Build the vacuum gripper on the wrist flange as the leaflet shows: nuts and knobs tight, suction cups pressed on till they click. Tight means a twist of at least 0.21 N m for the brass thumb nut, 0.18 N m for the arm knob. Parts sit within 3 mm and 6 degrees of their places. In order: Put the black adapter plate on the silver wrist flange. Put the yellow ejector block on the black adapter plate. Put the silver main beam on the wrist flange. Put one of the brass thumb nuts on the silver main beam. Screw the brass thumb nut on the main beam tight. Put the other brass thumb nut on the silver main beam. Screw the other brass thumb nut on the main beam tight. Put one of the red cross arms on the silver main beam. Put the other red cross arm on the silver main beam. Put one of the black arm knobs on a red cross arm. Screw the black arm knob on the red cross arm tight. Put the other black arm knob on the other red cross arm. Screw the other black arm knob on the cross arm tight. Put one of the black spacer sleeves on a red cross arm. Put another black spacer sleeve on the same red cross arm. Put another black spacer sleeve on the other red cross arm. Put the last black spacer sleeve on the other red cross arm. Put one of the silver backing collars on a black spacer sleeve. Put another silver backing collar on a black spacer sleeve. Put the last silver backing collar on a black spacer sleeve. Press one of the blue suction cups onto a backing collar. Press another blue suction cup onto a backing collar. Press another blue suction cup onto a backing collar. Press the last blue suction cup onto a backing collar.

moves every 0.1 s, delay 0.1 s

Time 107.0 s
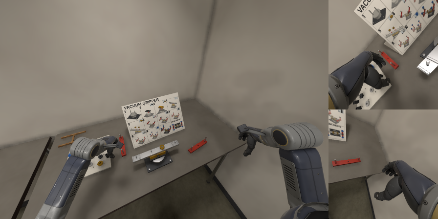C537 R591608326500600499533500594072t515503624i521591625m504590625r487591621l472591609e602616255 L430637336500600500514500401044t515483624i523423625m506423626r490460566l479461559e408626249

L480502496500481500500
L479502496500481500500
L480503496500482501500
L480505496500482501500
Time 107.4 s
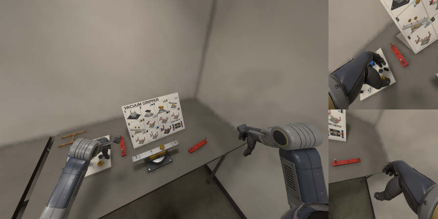C537 R591608326500600499533500594072t515503624i521591625m504590625r487591621l472591609e602616255 L421638335500600500542500409044t515483624i523423625m506423626r490460566l479461559e411628248

L480506496500481500500
L481507496500481500500
L482508496500482500500e500500503
L482510496500482500500e500499503
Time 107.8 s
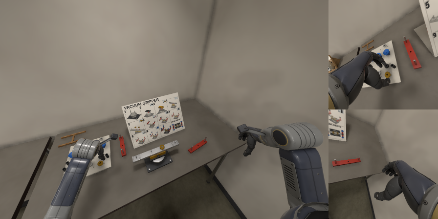C537 R591608326500600499533500594072t515503624i521591625m504590625r487591621l472591609e602616255 L413641334500600500566500425044t515483624i523423625m506423626r490460566l479461559e413629248

L483512497500482501500
L486514497500482500500
L489515497500482500500
L492515498500484500500
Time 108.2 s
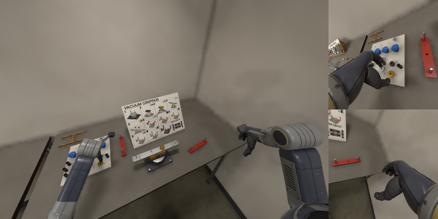C537 R591608326500600499533500594072t515503624i521591625m504590625r487591621l472591609e602616255 L406647333500600500584500446044t515483624i523423625m506423626r490460566l479461559e414630248

L495513498500487500500
L497511499500490500500
L499510499500494501500
L500508499500497500500
